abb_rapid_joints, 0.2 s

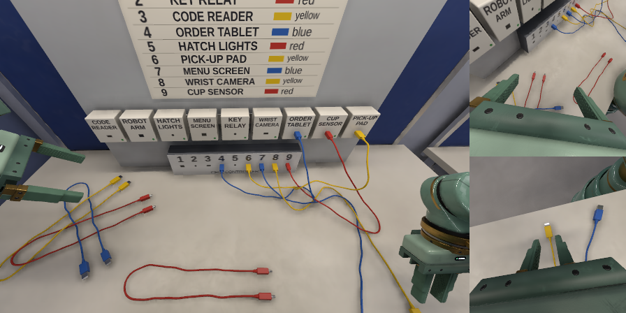R joints -29 81 22 133 142 -133 -89, 210 -390 64, -51 1 -86, 3 100 0, 30. L joints 107 92 -89 122 137 -74 -16, 424 316 216, 29 -57 -77, -89 -45 0, 110. Torso joints 280. Base. Head -3 44. Camera 172 -4 499, 72 -4 -70, -5 -100 0
T_ROB_R: MoveAbsJ [-29.1,80.6,21.8,132.9,141.9,-133.4,-88.7], vmax, fine, tool0;
T_ROB_R: g_MoveTo 30.0;
T_ROB_L: MoveAbsJ [106.5,91.5,-89.3,121.7,137.2,-74.4,-16.1], vmax, fine, tool0;
T_ROB_L: g_MoveTo 110.0;
Set_torso [280.3];
Set_base [0.0,0.0,0.0];
Set_head [-3.0,44.1];

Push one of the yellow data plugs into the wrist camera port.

T_ROB_R: MoveAbsJ [-28.9,80.1,20.9,132.9,140.7,-133.0,-89.1], vmax, fine, tool0;
